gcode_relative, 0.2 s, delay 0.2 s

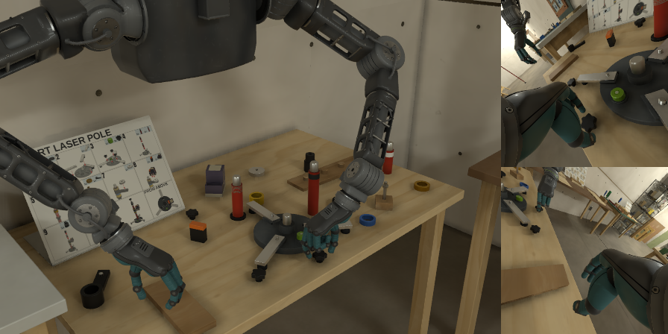R 299 -308 122, 0 0 -100, 75 67 0, 48, tips 15 15 124, 21 78 126, 4 78 125, -12 79 121. L 312 144 31, 0 0 -100, 30 95 0, 29, tips 15 -16 124, 15 -78 125, 6 -43 74, -10 -41 66. Base. Camera 1099 -698 805, -71 56 -42, 63 78 -2

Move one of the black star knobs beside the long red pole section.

T1 G91 G1 X0.0 Y0.0 Z0.0 A0.0 B0.0 C0.0 S47.9
T2 G91 G1 X0.1 Y-0.4 Z0.1
